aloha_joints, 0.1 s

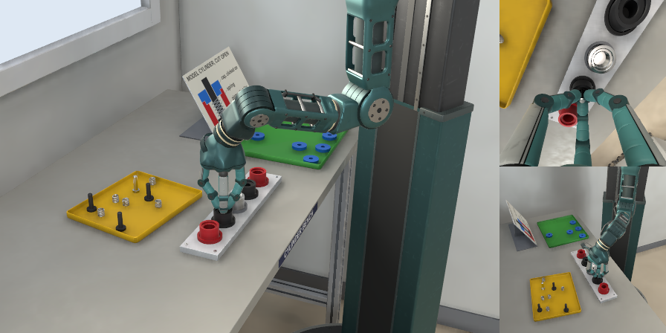R joints 11 -11 117 -31 -80 -129, 336 -109 879, 0 0 -100, -44 90 0, 6, tips 0 -12 152, 10 6 153, -9 5 153. Torso joints 781. Base. Camera 1043 892 1576, -55 -71 -45, -79 61 1
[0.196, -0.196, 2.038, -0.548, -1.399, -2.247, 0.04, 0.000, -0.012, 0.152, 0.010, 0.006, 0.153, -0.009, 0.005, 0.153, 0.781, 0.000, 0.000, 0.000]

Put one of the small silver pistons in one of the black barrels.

[0.196, -0.196, 2.041, -0.548, -1.402, -2.249, 0.05, 0.000, -0.014, 0.152, 0.011, 0.007, 0.153, -0.010, 0.006, 0.153, 0.781, 0.000, 0.000, 0.000]
